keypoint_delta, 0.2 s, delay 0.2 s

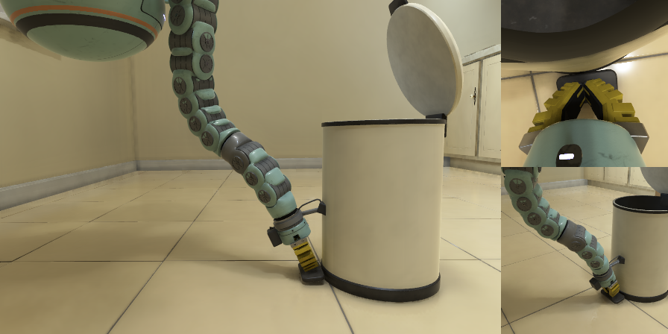R 129 290 739, 42 91 -1, -3 0 -100, 0. Camera 322, 0 10 100, 100 2 0

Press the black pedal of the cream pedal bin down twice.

R498489500501501504501501495
